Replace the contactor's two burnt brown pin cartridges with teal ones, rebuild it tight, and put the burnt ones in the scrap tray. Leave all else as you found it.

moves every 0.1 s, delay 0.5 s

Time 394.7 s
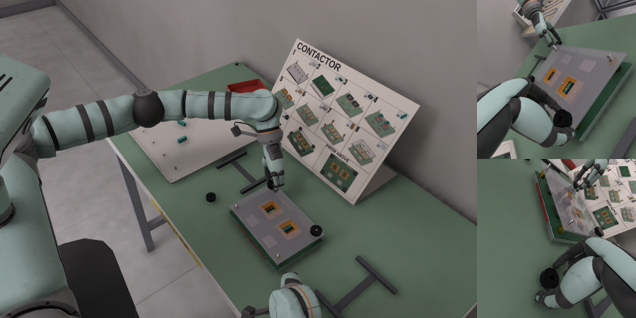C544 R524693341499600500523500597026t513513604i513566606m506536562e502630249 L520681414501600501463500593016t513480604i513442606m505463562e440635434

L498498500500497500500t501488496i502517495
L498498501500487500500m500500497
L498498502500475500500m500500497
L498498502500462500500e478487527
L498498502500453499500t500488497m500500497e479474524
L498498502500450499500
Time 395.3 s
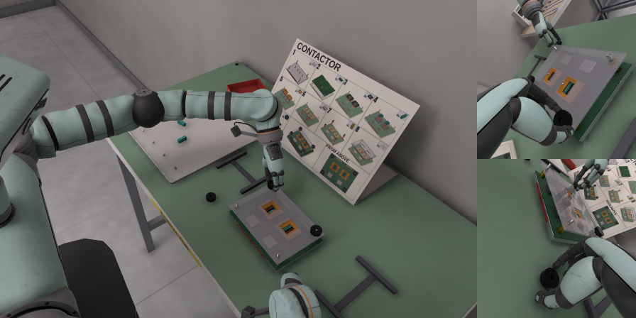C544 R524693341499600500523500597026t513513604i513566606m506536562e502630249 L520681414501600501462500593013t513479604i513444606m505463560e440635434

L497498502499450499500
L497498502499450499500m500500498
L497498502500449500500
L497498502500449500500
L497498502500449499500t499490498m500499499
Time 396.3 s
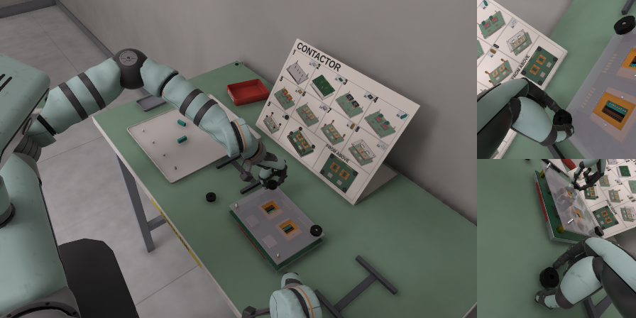C544 R524693341499600500523500597026t513513604i513566606m506536562e502630250 L520681415499600499413499451012t515477604i512443605m506463554e437610437

L496498500501474500500
L496498500501487500500
hold
hold
hold
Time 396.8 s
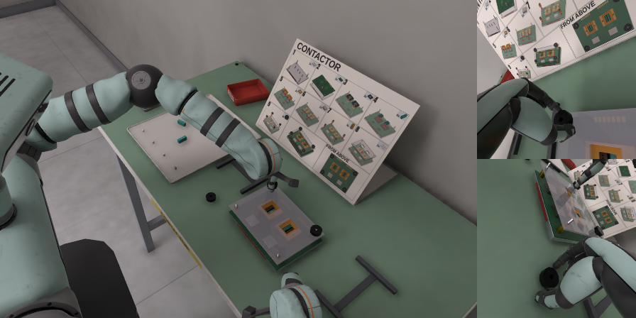C544 R524693341499600500523500597026t513513604i513566606m506536562e503630250 L520681415500600499483499402013t515478604i512444605m506462553e448610416

hold
L498498500t497488497
hold
L497498500
hold
Lt498492498i501509498
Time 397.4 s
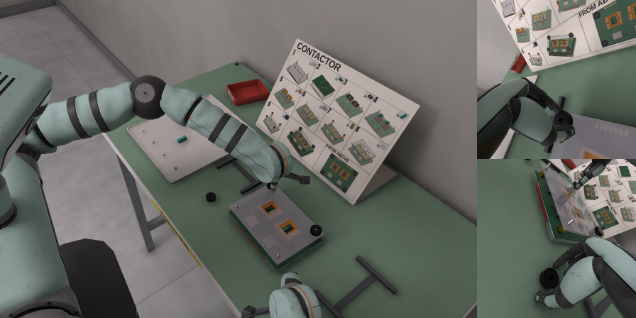C544 R524693341499600500523500597026t513513604i513566606m506536562e502630249 L520681415500600500494500400013t514478604i512445605m506462552e450611412

Lt499499500i500501500
Lt500501500i500499500
Lt500502500i500499500
Lt500502500i500498500
Lt499502500i500498500
Lt499507500i500493500m500501503
Lt499506500m500501506
Lt499503500m500502506
Lm500500506
Lm500500504
Lm500499503
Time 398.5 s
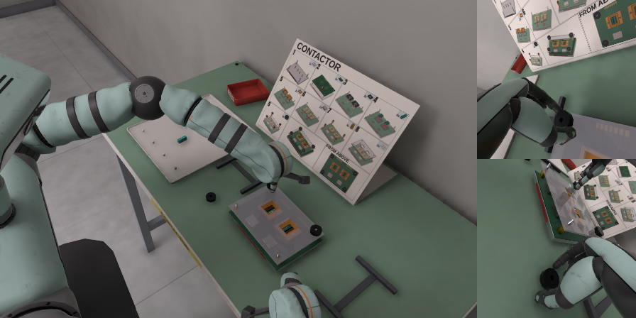C544 R524693341499600500523500597026t513513604i513566606m506536562e502630249 L520681415500600500494500400018t514482605i512441606m506462552e450612412

L498498500500504500500
L498498500500515500500
L498498501500527500500m500500501
L498499501500539500500
L498499500500547500500
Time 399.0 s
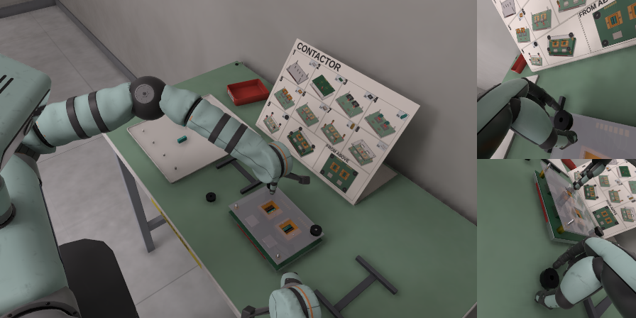C544 R524693341499600500523500597026t513513604i513566606m506536562e503630249 L520681415500600500494500400024t513486605i512435606m506464560e450612412

L498498500499550500500
L498498501499551500500e476509541
L498499501499551500500e477513535
L498499501500550500500
L498498501499549500500
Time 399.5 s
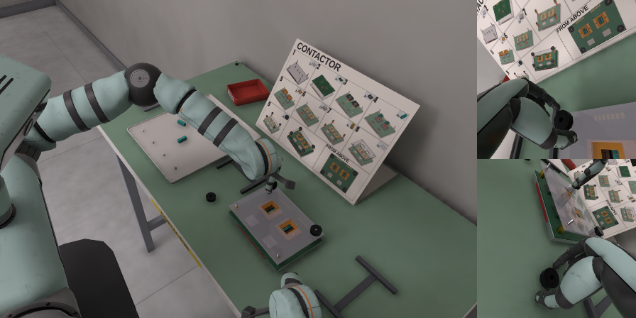C544 R524693341499600500523500597026t513513604i513566606m506536562e503630249 L520681415499600501448501415024t513486605i512435606m506463562e443608427

L498500501499549500500
L500499502499549499500
L500499502499549500500
L499499501499550500500
L498499499499547500500
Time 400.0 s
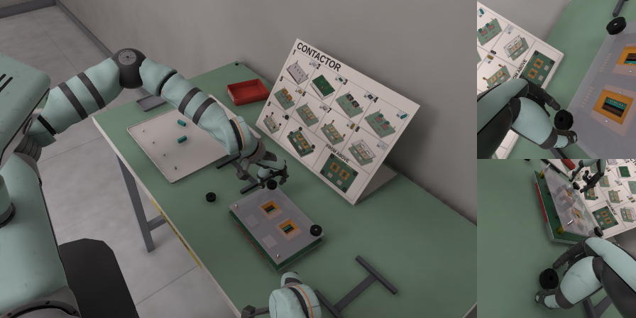C544 R524693341499600500523500597026t513513604i513566606m506536562e502630249 L520681415499600502401499485024t513486605i512435606m506463562e433613442

L498499498499537500500
L498499499499524500500
L498499499500511500500
hold
hold
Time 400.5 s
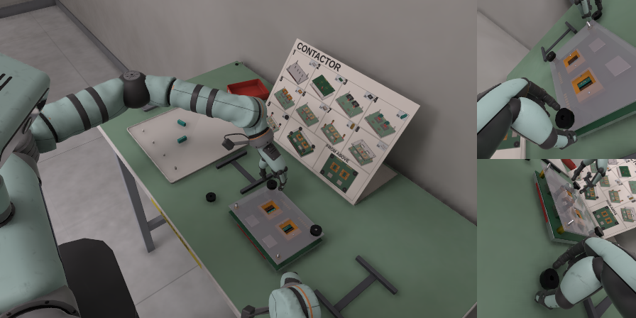C544 R524693341499600500523500597026t513513604i513566606m506536562e502630249 L520681415501600502436499577024t513486605i512435606m506463562e436633441

hold
Lt500496500i500505500
Lt500495500i500507500
Lt500495500
L497498500500501500500t500495500i500507500
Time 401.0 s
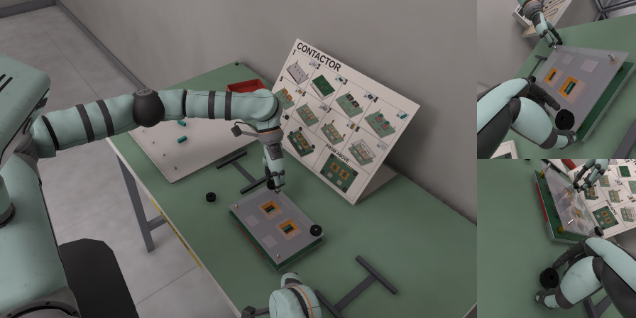C544 R524693341499600500523500597026t513513604i513566606m506536562e502630249 L520681414501600500463500593024t513486605i512435606m506463562e441635434

Lt500495500i501507500
L498499500500500500500t500495500i501507500
Lt500498499i500504499
Lt500493498i501509497m500500499
Lt501487496i502513495m500500497
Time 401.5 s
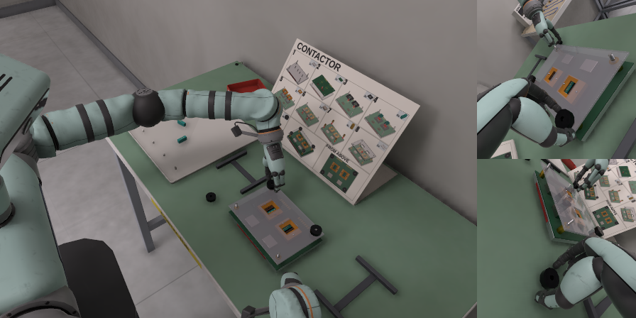C544 R524693341499600500523500597026t513513604i513566606m506536562e502630249 L520681414501600501463500593017t513482605i512441606m506463562e441635434

L497498501t501485496i502514495
L497498501500496500500m500500497
L498498501500486500500t501487497i502514496m500500497
L498498501500474500500
L498498501500461500500m500500497
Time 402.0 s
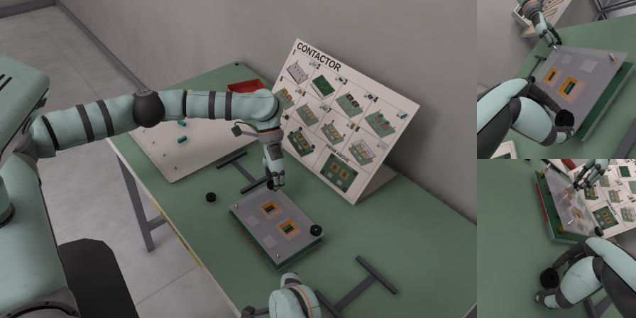C544 R524693341499600500523500597026t513513604i513566606m506536562e502630249 L520681414501600501463500593013t513479604i513445606m506463562e441635434

L498499501500452499500
L498499500500450499500
L498498500499450499500m500500498
L498498500499449499500e506462490
L497498499499449499500e513469481
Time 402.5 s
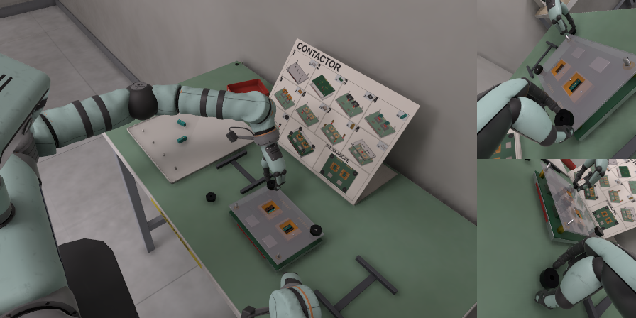C544 R524693341499600500523500597026t513513604i513566606m506536562e502630249 L520681414500600502438499578012t513478604i512445605m506463557e436634440

L498498499500450499500t502488497m500499498e518479475
L498498499500449499500e523485468
L498498499500449500500e526491462
L499498499501449500500e526495456
L499498499501449500500e526502453
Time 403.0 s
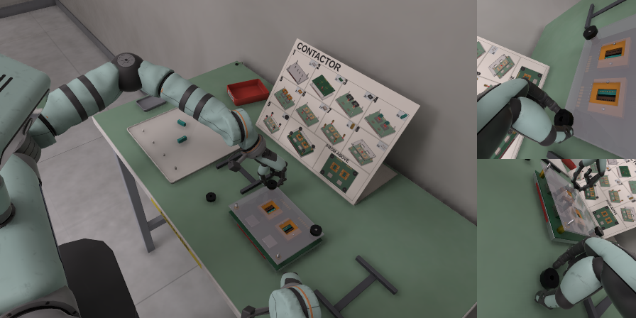C544 R524693341499600500523500597026t513513604i513566606m506536562e502630249 L520681415499600501400499494012t512478604i512445606m506463554e431617445

L498498499501453500500e523508455
L498498499501464500500
L499498499501476500500
L499498499501488500500
hold
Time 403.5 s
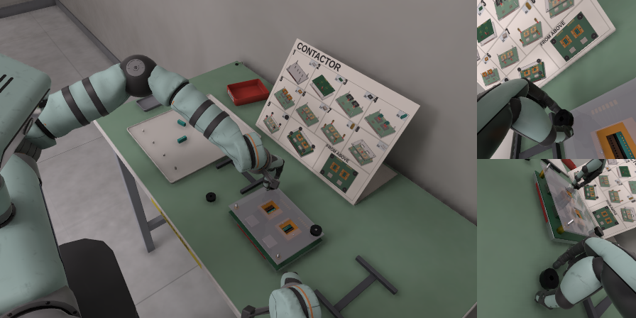C544 R524693341499600500523500597026t513513604i513566606m506536562e502630249 L520681415499600499448499415012t512478604i512445606m506462553e442609428

hold
hold
hold
L498497500t503487497
hold
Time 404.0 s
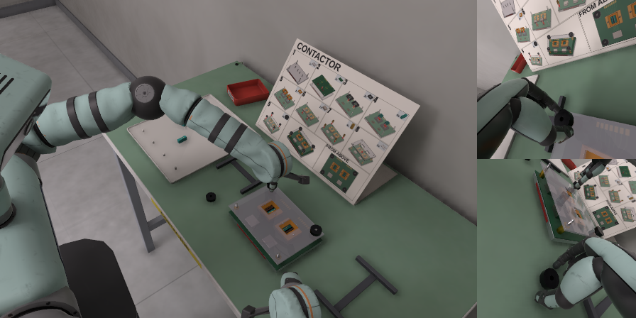C544 R524693341499600500523500597026t513513604i513566606m506536562e503630249 L520681415499600500494500400012t512478604i512445606m506462553e450612412

L499496500
L499495499
L498495499
L498495500
L498495500
L498495500
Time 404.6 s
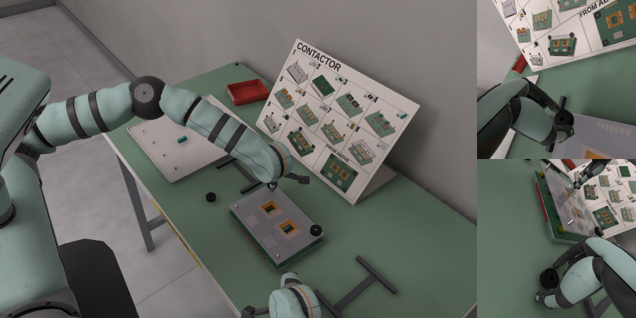C544 R524693341499600500523500597026t513513604i513566606m506536562e502630249 L520681415499600500494500400012t513478604i512445606m506462553e450612412

L498496501
L498497501
L498497501
L498497501
hold
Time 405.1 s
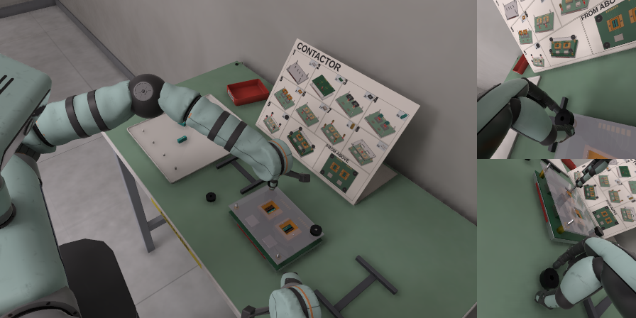C544 R524693341499600500523500597026t513513604i513566606m506536562e502630249 L520679415499600500494500400012t514478605i512445606m506462553e450611412

hold
R499490501500503500500 L498495500500503500500
R499481501499507500500 L498492500500506500500t500487496
R499471501499510500500 L495491501499510500500
R499465502500512500500 L491491503500513500500
R502471508500514500500 L486494505500514500500
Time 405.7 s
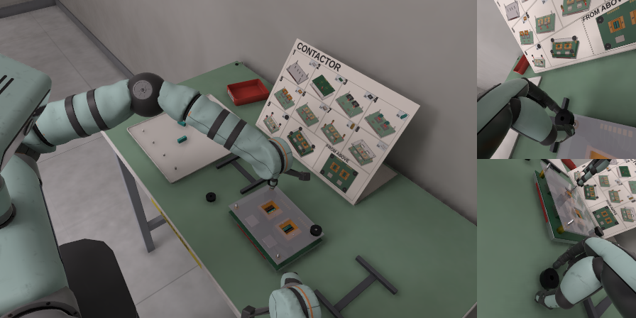C544 R524693341499600500523500597026t513513604i513566606m506536562e503630249 L520678415499600500494500400012t514478605i512445606m506462553e449610413

R507481515500516500500 L481498506500515500500
R510488520500517500500 L479500506500515500500
R511491521500518499500 L478501506499515500500
R512492521500518499500 L478501506499516500500
R510492521500518499500 L477500506500515501500
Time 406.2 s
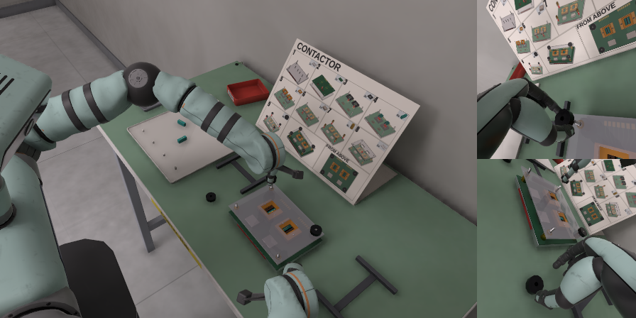C544 R524681342499600500539501592026t513513604i513566606m506536562e502624250 L517675416499600501477500403012t514478604i512445606m506462553e445604420

R510491521500518499500 L477500506500515501500
R511491520500517499500 L478500506500515500500
R510493520500517499500 L478501506500515500500
R508495519500518499500 L477501506500515501500
R506497516500518499500 L477500506499515501500t500488497i503515495
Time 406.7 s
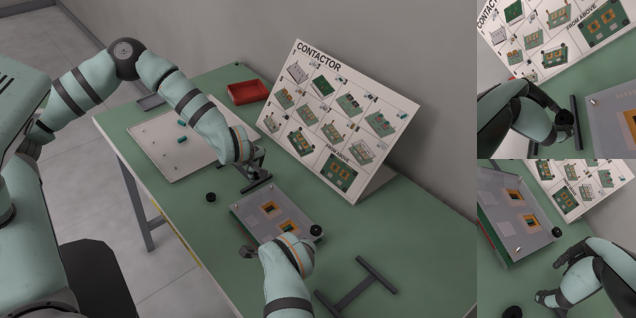C544 R530676352499600500565501576026t513513604i513566606m506536562e508626260 L507676419500600500451500413012t514478604i512445606m506462553e436600433

R505499513500517499500 L477501506499516500500
R504499512500517500500 L478501505500516500500
R504500511500517500500 L479501506500515500500
R504501511500517499500 L479501506500515501500
R504501511500518499500 L478501506500515501500e473501513
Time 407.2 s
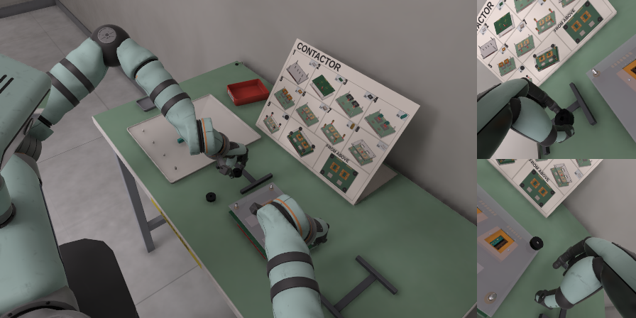C544 R536673364499600500588501547026t513513604i513566606m506536562e514626279 L494677422500600501426500433012t514478604i512445606m506462553e421600448

R505500512500518499500 L477500505500515500500
R504500512500517500500 L478501505500515500500
R504500511500517500500 L482507504500515500500
R504500511500517499500 L487515503500515501500
R504500510500515499500 L493522502500513501500
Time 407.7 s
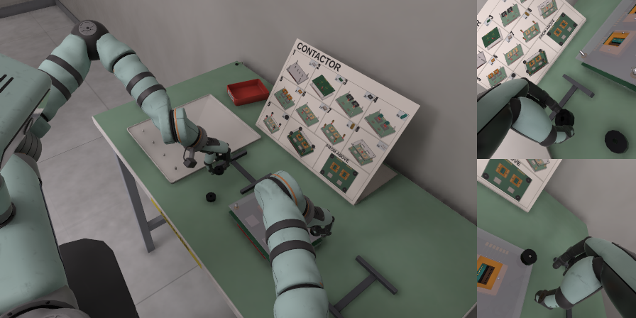C544 R539673370499600500598501519026t513513604i513566606m506536562e515625290 L484678425500600501411500455012t513479604i514446605m506462553e409602456

R504500508500513500500 L498525502499511500500
R503499506500510500500 L499520500499508500500
R501499503500507500500 L498512499500505500500
R500498500 L499505499
R499498499 L499500498500501500500
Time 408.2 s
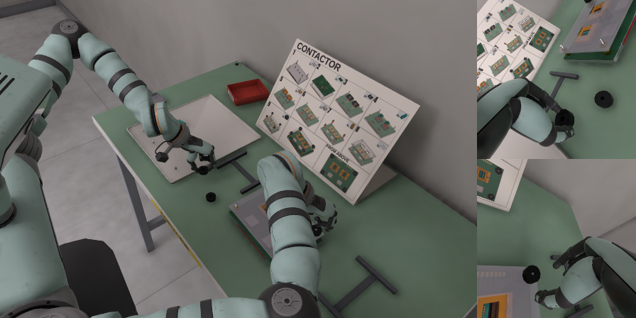C544 R542674376500600500599501485026t513513604i513566606m506536562e514624305 L474682428500600502401500483012t513479604i514446605m506462553e395605462

hold
hold
Lt502487497i501513496
hold
R499498498 L500498499
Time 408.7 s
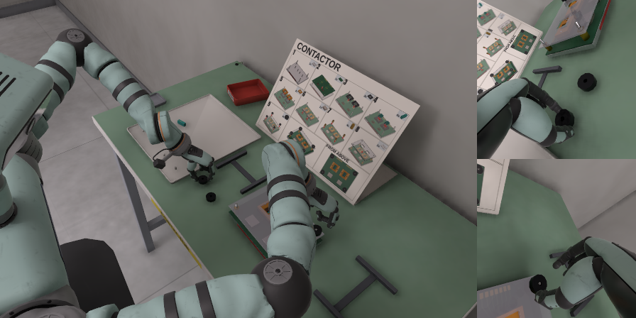C544 R544675380499600500595501468026t513513604i513566606m506536562e512623313 L473692428500600501400500497012t513479604i514446605m506462553e395611463

hold
R499499498 L500499498
hold
hold
hold
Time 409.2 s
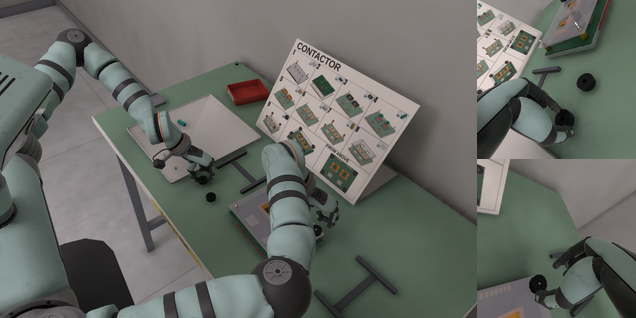C544 R544675380499600500595501469026t513513604i513566606m506536562e512623313 L473692428500600501400500497012t514479604i513446605m506462553e395611463

hold
L500500499
L500501499
L499501498
L499501498
L500501499
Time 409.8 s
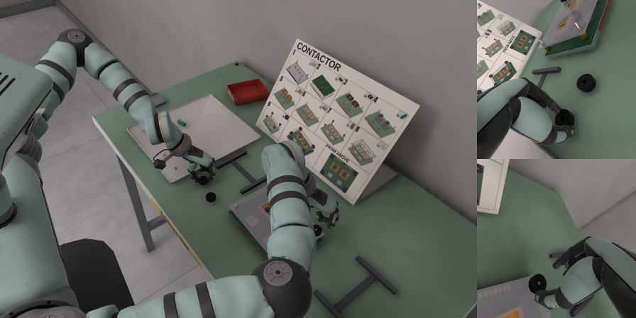C544 R544675379499600500595501469026t513513604i513566606m506536562e512623313 L474692428500600501400500497012t514479604i513446605m506462553e395611463

L500501500
hold
L500498499
Lt500486496
hold
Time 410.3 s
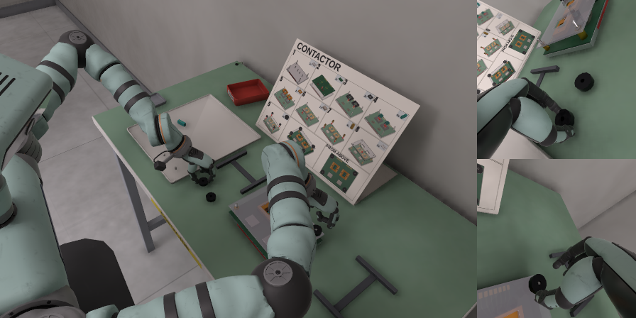C544 R544675379499600500595501469026t513513604i513566606m506536562e512623313 L474693428500600501400500497012t514479604i513446605m506462553e396612464

L499499499
hold
hold
Lt500491498i501509498
Lt500498500i500502500
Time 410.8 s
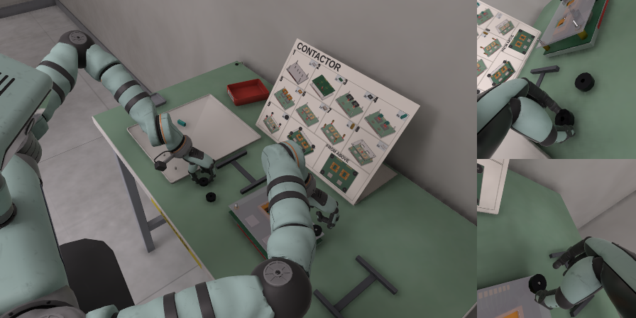C544 R544675380499600500595501469026t513513604i513566606m506536562e512623313 L474693428500600501400500497012t514479604i513446605m506462553e396612463

Lt500501500i500499500
Lt500502500i500499500
Lt500502500i500498500
Lt500502500i500498500
Lt500506500i500492500m500501502
Lt499506500i500492500m500501506
Lm500502506
Lm500501506
Lm499500504
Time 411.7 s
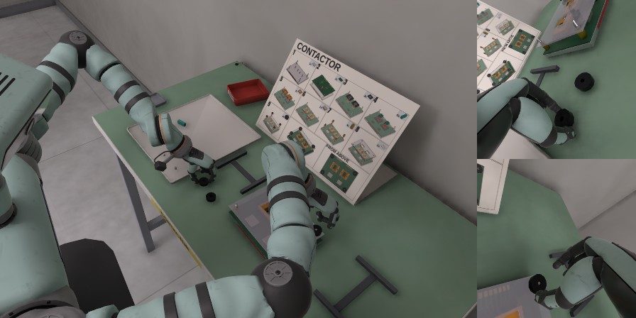C544 R544675379499600500595501469026t513513604i513566606m506536562e512623313 L474693428500600501400500497016t513481604i512443606m506462553e396612464

Lm499499503
hold
hold
R499501499
R499505499
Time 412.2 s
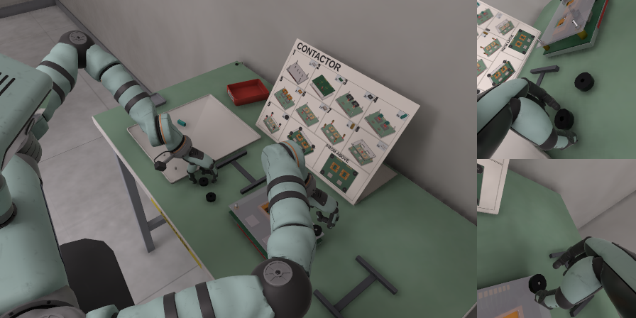C544 R544675379499600500595501469026t513513604i513566606m506536562e512623313 L474693428500600501400500497025t513487605i512435606m506464560e396612464

R499507499
R499508499
R499509499
R499509499
R499507498
R499504498
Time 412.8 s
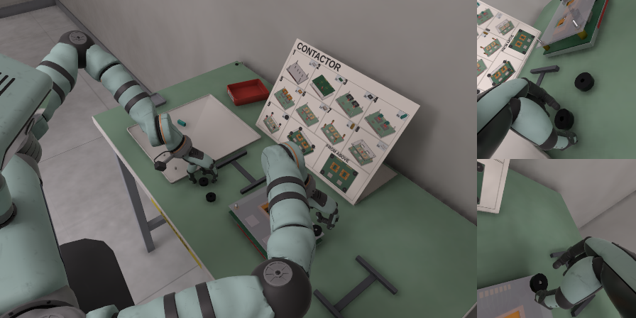C544 R544676380499600500595501469026t513513604i513566606m506536562e512624313 L474693428500600501400500497026t513487605i512434606m505463562e396612464

hold
R499500499
hold
hold
Rt500503500i500496500
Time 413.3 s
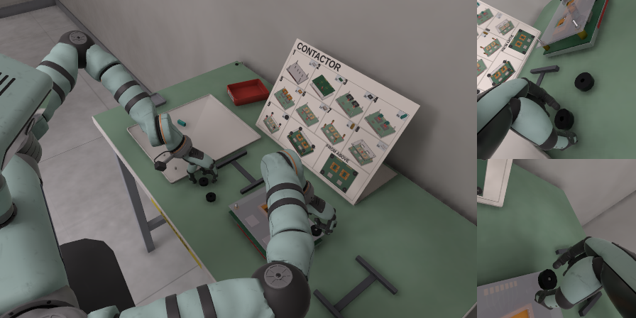C544 R544682380499600500595501469026t513513604i513566606m506536562e512627313 L474693428500600501400500497026t513487605i512434606m505463562e396612464

Rt500505500i500494500
Ri500494500
Rt499505500i500493500
Rt499504500i500493500
Rt500504500i500493500
Rt500504500i500498499
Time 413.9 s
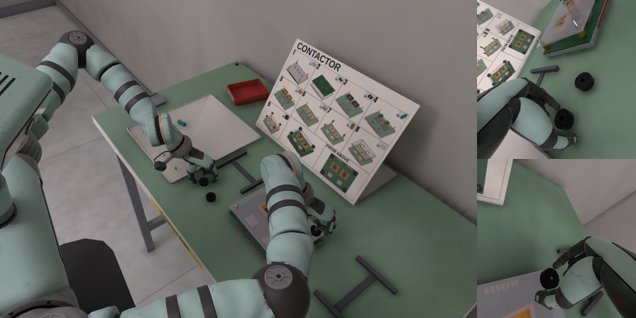C544 R544682380499600500595501469024t513514605i513564606m506536562e512627313 L474693428500600501400500497026t513487605i512434606m505463562e396612464

Rt500501500i500497499
Rt500506499i501490498
Rt501512497i502484496m500500498
R499498499500498500500t501516495i503480493m500500497
R498498499500490500500
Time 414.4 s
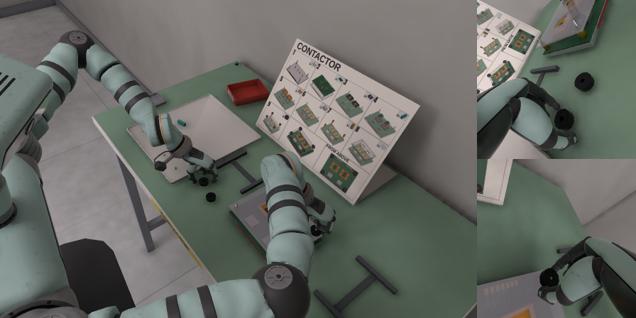C544 R544682379499600500595501469014t513520605i512557606m506536562e512627313 L474693428500600501400500497026t513487605i512434606m505463562e396612464

R498498499500480500500t501516495i504480493m500500497
R498498499501469500500
R498498499501461500500i503480494m500500497
R498498499501458500500
R498498500500457500500
R499498499500457500500t501515496m500500497
R499498499501457501500
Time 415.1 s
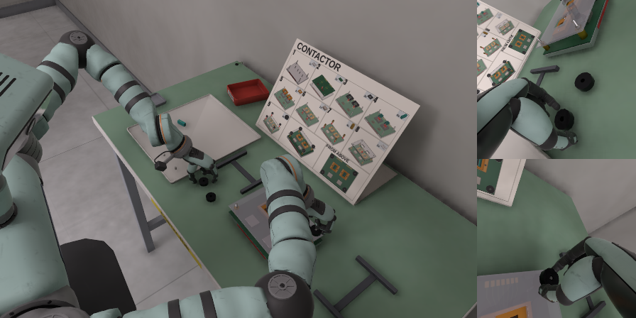C544 R544683379499600500599501490012t513522604i513555606m506537558e514629305 L474693428500600501400500497026t513487605i512434606m505463562e396612464

R498498499501457501500
R498498499501457500500
R499498498501458501500m500501499
R499498498500458501500
R499498498500457500500
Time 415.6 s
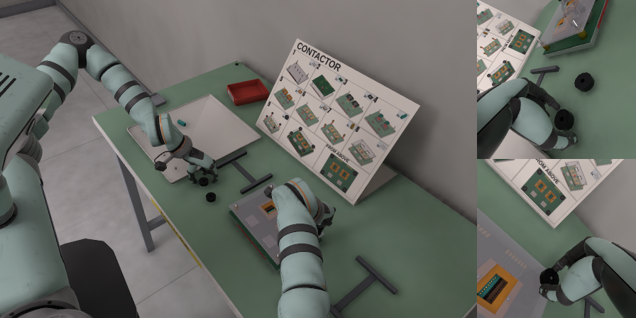C544 R544682379500600499581501558011t513522604i512556606m506537555e515634292 L474693428500600501400500497026t513487605i512434606m505463562e396612464

R499498499501457500500
R499498499501457501500
R499498498500459501500
R499498498500468500500
R499498498500478499500t500514496i504479492
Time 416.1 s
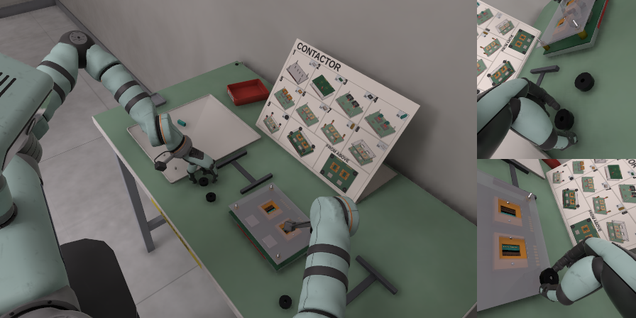C544 R544682380499600499513501599012t513522604i512556606m506537553e515639289 L474693428500600501400500497026t513487605i512434606m505463562e396612464

R499498498500488499500t499512497i503482494 L499498499
Rt498507499i502487496
Rt499509498i502485496
Rt500511497i503484495
Rt500509498i502487496
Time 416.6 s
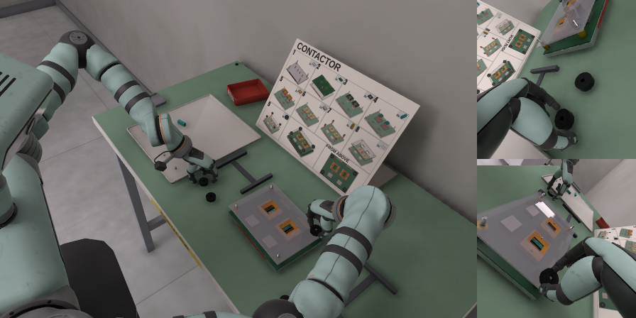C544 R544682380499600500442499581012t514522604i512556606m506538553e512641307 L474693428500600501400500497026t513487605i512434606m505463562e396612464

Rt500503500i500495499
Rt500499500i499500500
Rt500498500i500501500
Rt500498500i500501500
Rt500497500i500502500
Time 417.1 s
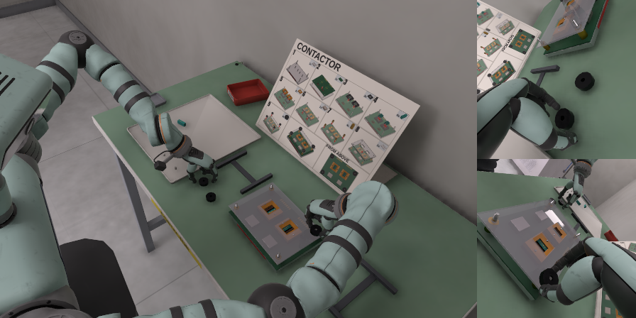C544 R544682380499600500433500574012t513522604i513555606m506538553e512640312 L474693428500600501400500497026t513487605i512434606m505463562e396612464

Rt500494500i500506499m500500501
Rt500493500i500509499m500499505
Rt500496500i500506499
Ri500502500m499500505
R498498499500502500500m499500505
R498499499500510500500
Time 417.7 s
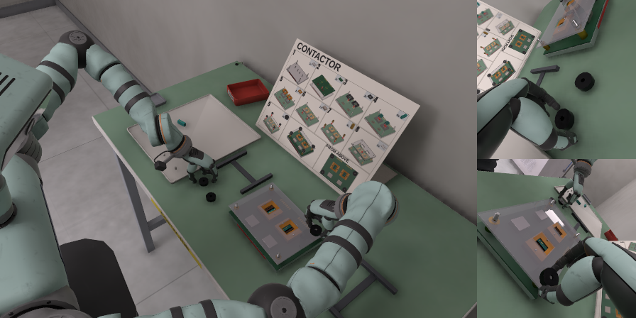C544 R544682380500600500433500574016t513519605i512559607m506538553e512640312 L474693428500600501400500497026t513487605i512434606m505463562e396612464

R499499499499520500500m500500503
R499499499500531500500
R499499498500539500500e505500462
R499498498500542500500e503493465
R498498499501542500500
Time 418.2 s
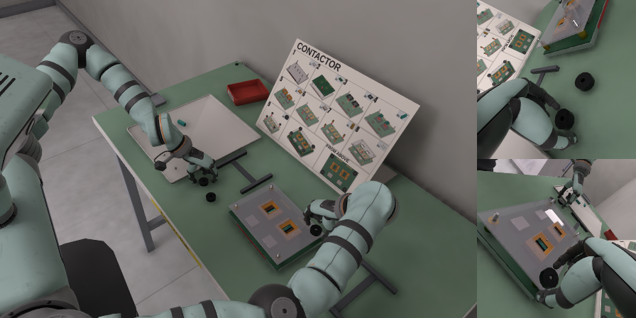C544 R544682380500600500436500577025t512514605i512565606m505537560e512641309 L474693428500600501400500497026t513487605i512434606m505463562e396612464

R498498500501542500500
R499498500501542500500
R499499500501542500500
R498498500500542500500
R499497499500543500500
